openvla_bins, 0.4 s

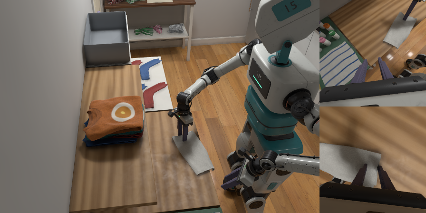R 128 169 1672, 1 82 58, -45 -51 73, 42. L 291 331 1284, -45 50 74, 45 -59 67, 40. Base. Camera 2006, 0 -75 -66

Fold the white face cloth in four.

129 129 127 128 128 128 71 128 128 128 128 128 128 80 128 128 128
